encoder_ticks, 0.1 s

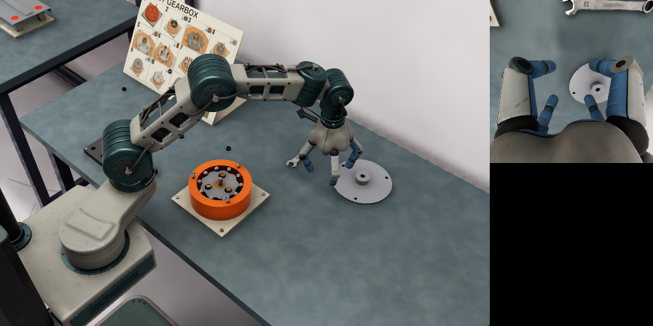R joints -15 52 43 66 -2 67 10, 630 -256 950, 7 -4 -100, 71 -70 7, 81, tips 0 -49 158, 54 0 158, 0 51 158, -53 0 158. Torso joints 590. Base. Camera -242 -740 1966, 52 46 -72, 67 -74 0
1879,2634,2535,2800,2028,2807,2157,81,0,-49,158,54,0,158,0,51,158,-53,0,158,590,0,0,2048

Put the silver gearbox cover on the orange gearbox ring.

1982,2517,2652,2628,2009,2840,2258,60,0,-37,158,42,0,158,0,39,158,-41,0,158,590,0,0,2048
